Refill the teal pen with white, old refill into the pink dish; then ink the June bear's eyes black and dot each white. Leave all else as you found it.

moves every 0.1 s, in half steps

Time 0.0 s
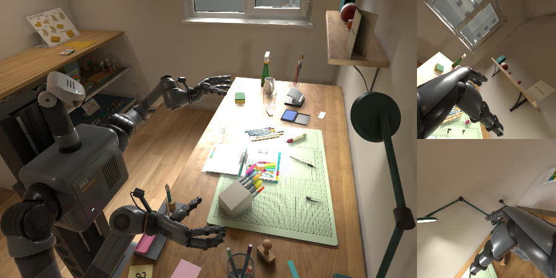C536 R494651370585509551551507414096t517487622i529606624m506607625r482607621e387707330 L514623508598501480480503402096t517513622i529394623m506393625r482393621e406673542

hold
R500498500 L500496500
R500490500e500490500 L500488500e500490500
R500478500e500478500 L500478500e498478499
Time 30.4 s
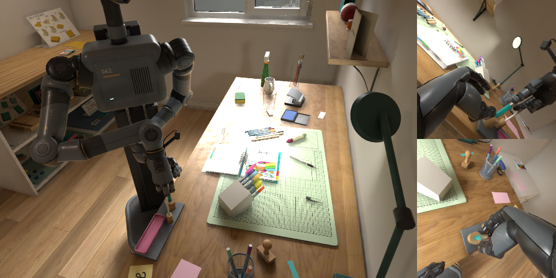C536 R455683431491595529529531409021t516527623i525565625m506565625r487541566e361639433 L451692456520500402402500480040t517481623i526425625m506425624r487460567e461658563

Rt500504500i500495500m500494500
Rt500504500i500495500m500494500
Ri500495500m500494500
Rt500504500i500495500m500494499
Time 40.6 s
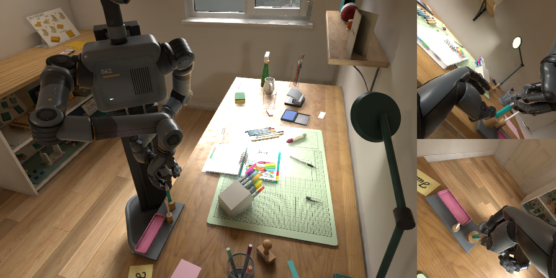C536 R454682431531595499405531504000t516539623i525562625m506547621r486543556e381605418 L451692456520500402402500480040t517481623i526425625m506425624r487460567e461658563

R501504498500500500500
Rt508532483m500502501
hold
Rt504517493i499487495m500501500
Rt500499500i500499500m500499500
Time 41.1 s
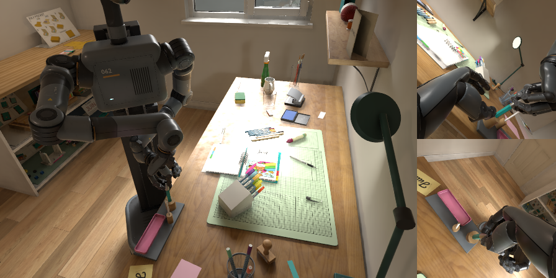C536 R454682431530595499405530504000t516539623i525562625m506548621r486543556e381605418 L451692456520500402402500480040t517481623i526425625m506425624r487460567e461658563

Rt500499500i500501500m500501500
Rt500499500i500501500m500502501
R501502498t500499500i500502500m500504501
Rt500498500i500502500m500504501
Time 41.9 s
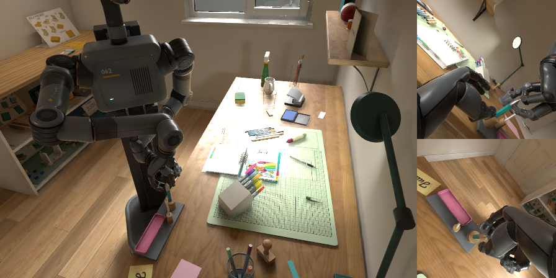C536 R454682431531595499405531504027t517526623i526572624m506568624r487542561e381605418 L451692456520500402402500480040t517481623i526425625m506425624r487460567e461658563

R501500503498526499500i500496501m500501501
R501500503498572499500r500499504
R502500504501604498500i500498500e492518502
R502500504503614499500
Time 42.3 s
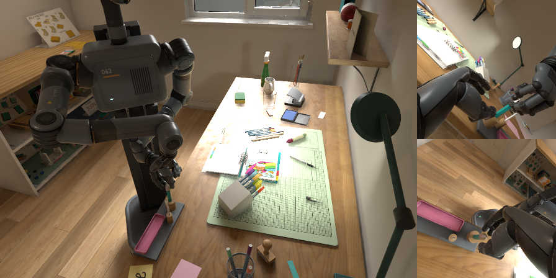C536 R454682431526595482422531554026t517526623i525568625m506568625r487540566e380608419 L451692456520500402402500480040t517481623i526425625m506425624r487460567e461658563

R502500504502616501500
R503500502500616500500
R504500500501616498500
R504500500501616498500e462514500
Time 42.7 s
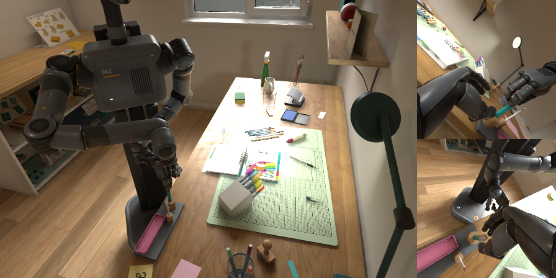C536 R454682431506595469482531593026t517526623i525568625m506568625r487540566e374613419 L451692456520500402402500480040t517481623i526425625m506425624r487460567e461658563

R504500500501614498500
R505500499501614498500
R504500498501616498500
R502498497501616498500
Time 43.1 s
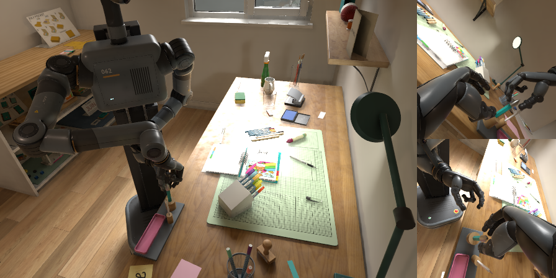C536 R455682431480595476560531574026t517526623i525568625m506568625r487540566e364616420 L451692456520500402402500480040t517481623i526425625m506425624r487460567e461658563

R502500497501614498500
R503500495500614500500
R501500494500616500500
R499500495500616500500
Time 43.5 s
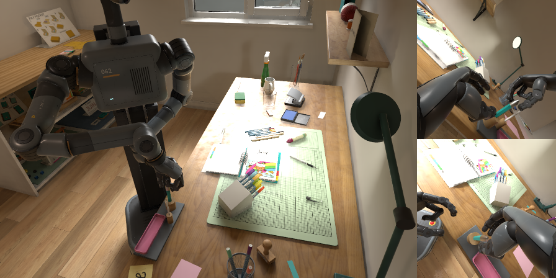C536 R455682431469595504595531492026t517526623i525568625m506568625r487540566e358622423 L451692456520500402402500480040t517481623i526425625m506425624r487460567e461658563

R498500496498616499500
R498500496498614499500e504540521
R498500496500614500500
R495500497500616500500
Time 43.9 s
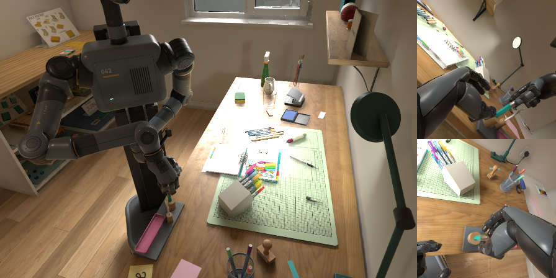C536 R455682431483595526555532423026t517526623i525568625m506568625r487540566e357631427 L451692456520500402402500480040t517481623i526425625m506425624r487460567e461658563

R497500498499590502500
R498500499497544501500
hold
hold
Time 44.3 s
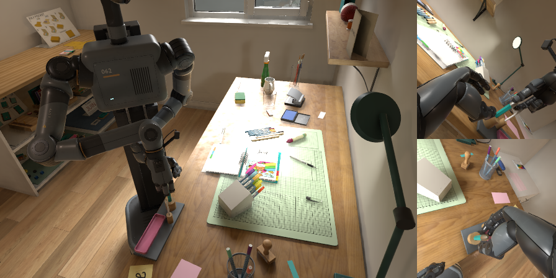C536 R455682431492595530529531409026t517526623i525568625m506568625r487540566e360637431 L451692456520500402402500480040t517481623i526425625m506425624r487460567e461658563

hold
Rt500503501i500495500m500495500
hold
Rt500504500i500495500m500495500
Rt500505500i499495500m500495500
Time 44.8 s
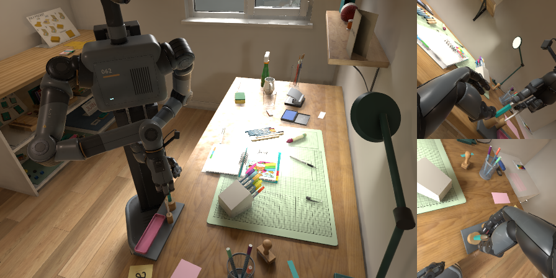C536 R455682431491595529529531409019t517528624i525564625m506564625r487540566e360636431 L451692456520500402402500480040t517481623i526425625m506425624r487460567e461658563

Rt500505500i500495500m500495500
Rt500505500i499494500m500495500
Rt500505500i499494500m500494500
Rt500501500i500499500m500499500
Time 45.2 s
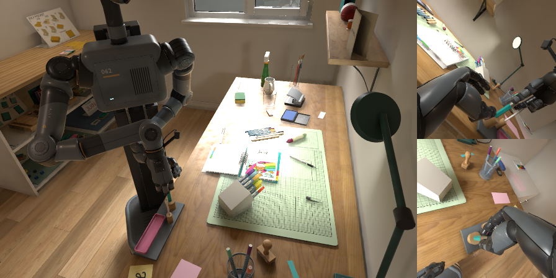C536 R455682431491595529529531409010t517532624i525559625m506558625r487540566e360636431 L451692456520500402402500480040t517481623i526425625m506425624r487460567e461658563

Rt501515495i500494497m500494496r500500499
Rt503528488i499488494m500489493r500500497
Rt505536482i499482492m500483490
Rt505533484m500482490r500500497
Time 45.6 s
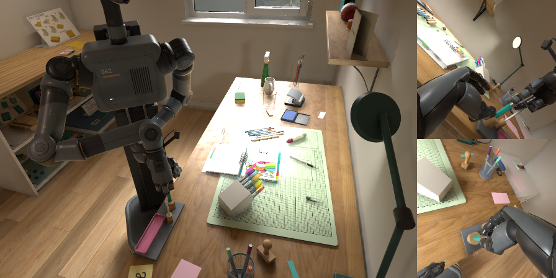C536 R455682430491595529529530409006t517536623i524557624m506559625r487540564e360636431 L451692456520500402402500480040t517481623i526425625m506425624r487460567e461658563

Rr500500497
R499500502502500501500m500481489
R501500503502474501500r500500497
R505500503502428501500e481466477
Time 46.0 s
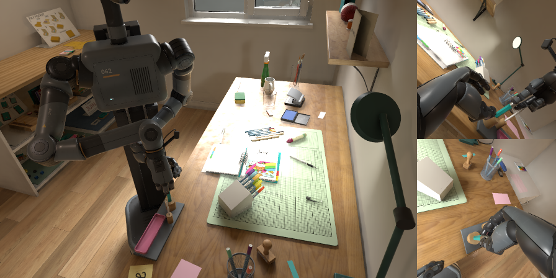C536 R454682431490595529531531410006t517536623i524557624m506559625r487540561e360636430 L451692456520500402402500480040t517481623i526425625m506425624r487460567e461658563

R505500503500396500500r500501497
R504500505500386500500
R501500505502384501500
R500500507502384501500r500501499
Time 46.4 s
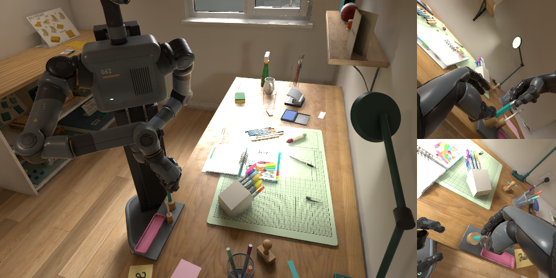C536 R455682431471595510589531466006t517536623i524557624m506559625r487541558e357626424 L451692456520500402402500480040t517481623i526425625m506425624r487460567e461658563

R500500507502384501500
R499500506502384501500
R497500505502384501500
R497500505500384500500
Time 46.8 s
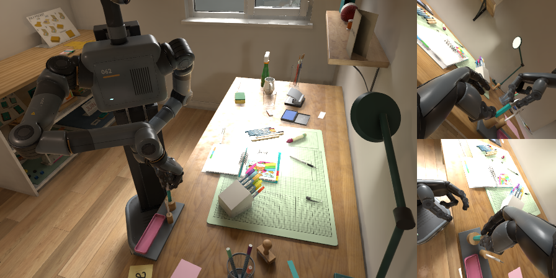C536 R455682431473595485583531546006t517536623i524557624m506559625r487542557e361617420 L451692456520500402402500480040t517481623i526425625m506425624r487460567e461658563

R498500503500384500500
R496500502499384502500
R495500501499384502500
R495502501499384502500
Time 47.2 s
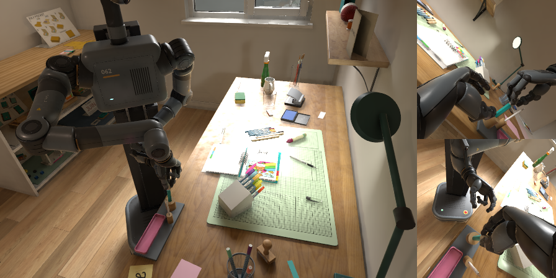C536 R454682431495595470518531593005t517536623i524557624m506558625r487542557e369613419 L451692456520500402402500480040t517481623i526425625m506425624r487460567e461658563

R496502500499386502500e548480499
R495500497499386502500
R495500497497384501500
R496502495497384501500
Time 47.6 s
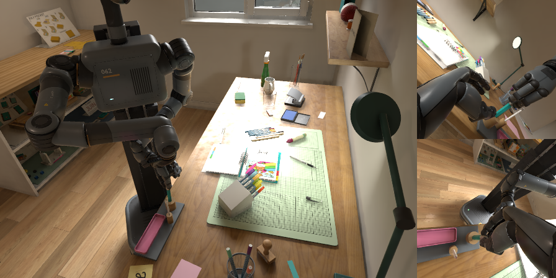C536 R454682431520595477440531574005t517536623i524557624m506558625r487542557e377609419 L451692456520500402402500480040t517481623i526425625m506425624r487460567e461658563

R498502496496384502500e524474498
R499502495496384500500
R500502496497410501500
R501500498497454501500
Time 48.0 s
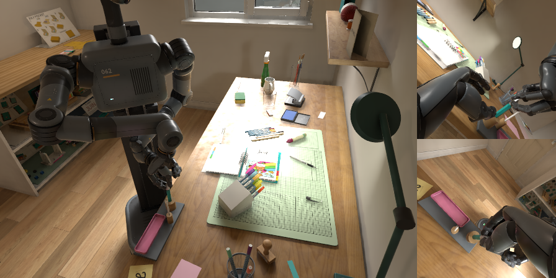C536 R454682431531595496406531515005t517536623i524557624m506558624r487542557e381604418 L451692456520500402402500480040t517481623i526425625m506425624r487460567e461658563

hold
hold
Rt503525490i499487495m500486493
Rt501509498i500495499m500495498
Rt500499500i500501500m500501500
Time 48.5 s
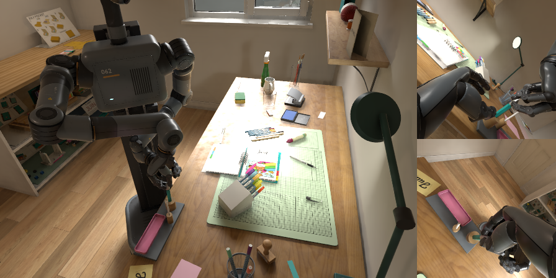C536 R454682431530595499405530504006t517536623i524558625m506558625r487542557e381604418 L451692456520500402402500480040t517481623i526425625m506425624r487460567e461658563

Rt500499500
Rt500499500i500501500m500502500
Rt500498500i500502500m500503500
Rt500495500i501506500m500506500r500499501
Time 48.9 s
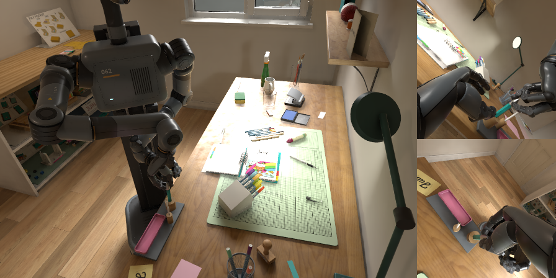C536 R454682431531595499405531504011t517533624i525560625m506560625r487542557e381604418 L451692456520500402402500480040t517481623i526425625m506425624r487460567e461658563

Rt500491499i501510499m500509500r500499505
Rt500493500m500506500r500499505
Rt500497500i500504500r500499506
R500500500500508500500i500500501r500499505
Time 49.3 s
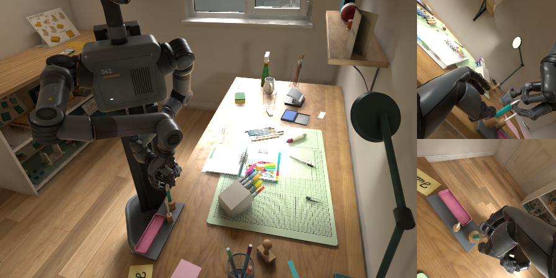C536 R454682431531595499405531504027t517525624i526569624m506568625r487541563e381604418 L451692456520500402402500480040t517481623i526425625m506425624r487460567e461658563

R502500501501546503500
R502500504503586507500i500499500r500500502
R502500504506604506500e498518503
R503500502506608506500
